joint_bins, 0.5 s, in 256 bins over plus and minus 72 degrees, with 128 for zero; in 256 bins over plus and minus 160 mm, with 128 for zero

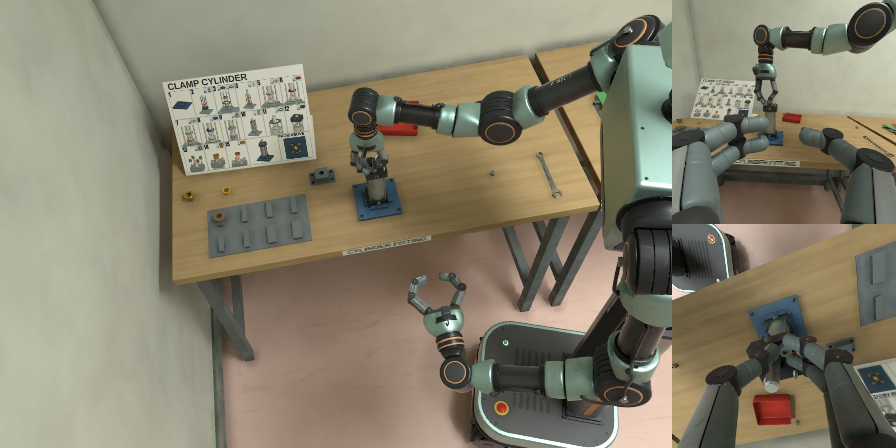R joints 43 -2 53 -2 -96 -5, 629 -224 1044, 0 -1 -100, 100 10 0, 4, tips 0 -13 146, 12 7 147, -12 10 147. L joints -11 11 84 114 -73 -20, 422 95 1081, 37 -92 11, -93 -37 0, 29, tips 0 24 129, 12 -23 131, -12 -23 131. Torso joints 943. Base. Camera 395 754 2317, 19 -52 -84, -97 -21 -9

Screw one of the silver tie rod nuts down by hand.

128 128 127 129 129 192 0 128 129 128 128 126 127 128 127 128 128 128 128 128 128 128 59 128 128 128 128 128 128 128 128 128 128 128 128 128
